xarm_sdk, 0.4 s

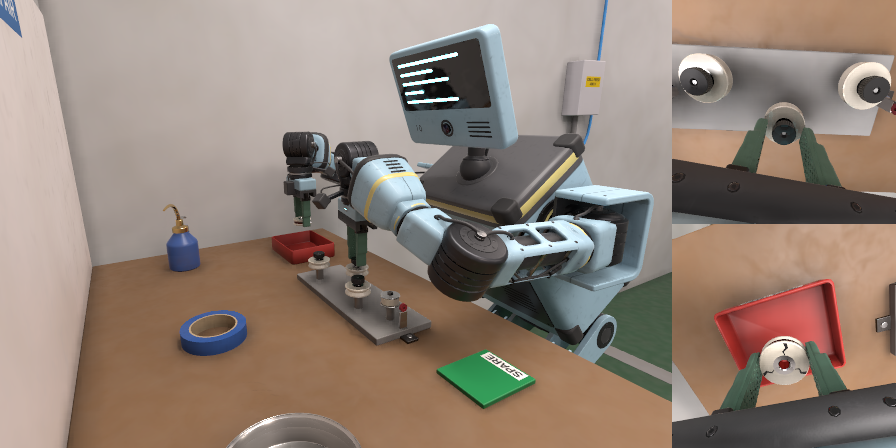R 485 -311 946, 0 1 -100, -1 100 1, 48. L 473 -2 933, 0 0 -100, -11 -99 0, 38. Base. Camera 843 721 1223, -39 -88 -26, -91 41 -3
right.set_servo_cartesian([484.5, -311.1, 946.4, 179.6, -0.1, -179.3])
right.set_gripper_position(371)
left.set_servo_cartesian([473.4, -1.7, 933.3, 179.8, -0.2, -6.5])
left.set_gripper_position(290)
base.move(0.0, 0.0, 0.0)

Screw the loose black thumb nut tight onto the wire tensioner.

right.set_servo_cartesian([484.5, -311.1, 946.7, 179.6, 0.0, -179.3])
right.set_gripper_position(334)
left.set_servo_cartesian([473.3, -1.7, 933.3, 179.7, -0.2, 21.7])
base.move(-0.1, 0.0, 0.0)
